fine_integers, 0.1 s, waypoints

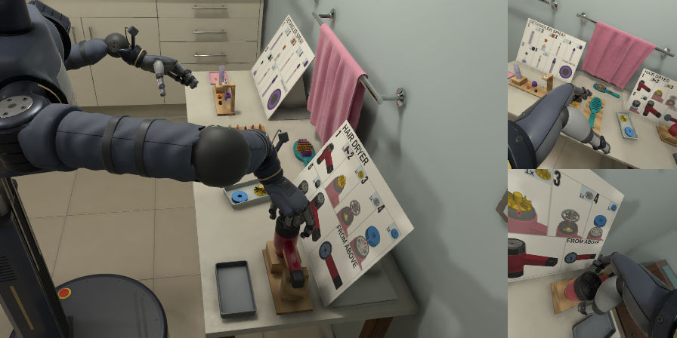R 570 -236 156, 0 0 -100, 64 -77 0, 73, tips 15 3 124, 24 91 125, 6 91 125, -10 40 66, -21 39 59. L 400 302 253, 34 -74 -58, -91 -42 0, 96, tips 15 12 123, 21 -106 124, 4 -106 125, -13 -107 122, -28 -104 102. Base. Camera 229 -886 909, 27 73 -63, 95 -30 6
57009,-23632,15604,-29517,-10625,24,7333,1502,271,12445,2362,9091,12541,608,9117,12531,-994,4006,6650,-2100,3921,5944,39966,30154,25302,20380,-13040,10550,9600,1506,1198,12309,2110,-10565,12424,398,-10619,12530,-1254,-10691,12154,-2814,-10436,10222,0,0,0

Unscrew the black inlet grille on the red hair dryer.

56977,-23623,15236,-31144,-3948,-60,7295,1513,240,12443,2363,9062,12540,606,9096,12531,-979,4021,6600,-2152,3922,5937,39942,30170,25240,20388,-13033,10508,9600,1503,1197,12309,2111,-10565,12424,398,-10618,12530,-1256,-10691,12154,-2816,-10435,10223,-5,1,1
